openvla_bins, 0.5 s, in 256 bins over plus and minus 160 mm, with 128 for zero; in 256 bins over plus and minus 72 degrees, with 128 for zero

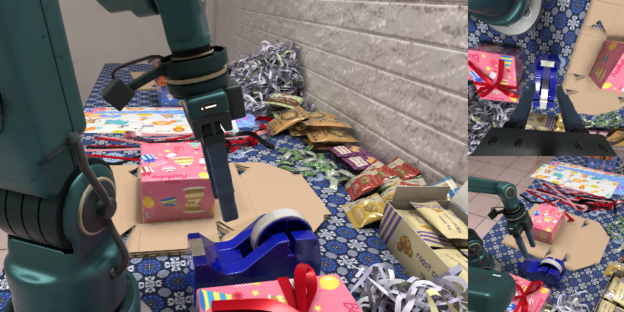R -12 50 444, 17 88 44, -25 -39 89, 42. Camera 356, 5 -92 -39

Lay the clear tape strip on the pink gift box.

138 155 142 128 129 128 87
